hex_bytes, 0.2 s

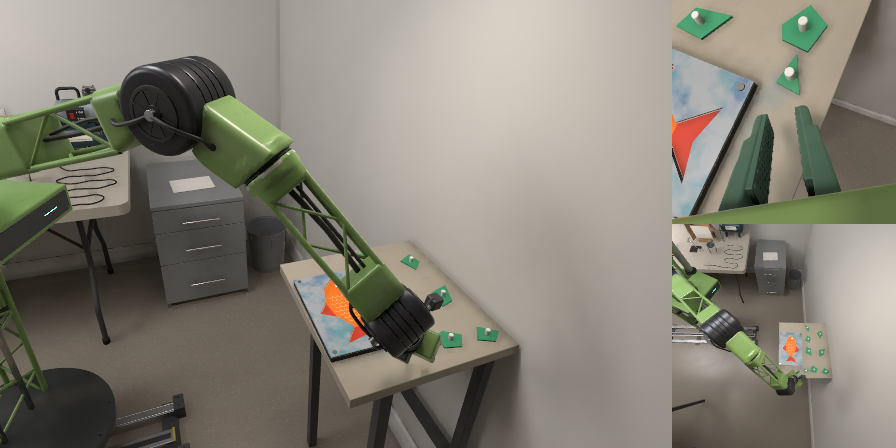R 202 645 641, 33 78 53, 84 1 -53, 22. Base. Camera 695, 3 49 87, 100 -6 0

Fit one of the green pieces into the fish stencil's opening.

881840876800800800C98800800800
